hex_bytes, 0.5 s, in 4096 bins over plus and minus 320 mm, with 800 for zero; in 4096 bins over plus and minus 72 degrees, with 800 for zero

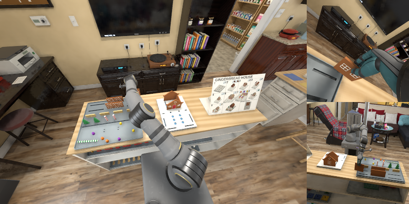R -156 589 642, 0 100 4, 4 -4 100, 2, tips 13 31 105, 20 45 106, 6 46 105. Base. Camera 1555, 0 76 65, 100 0 0

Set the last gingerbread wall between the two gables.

5EB7EF76F7F47E6BA9FEF800800800800800800800800800800800800
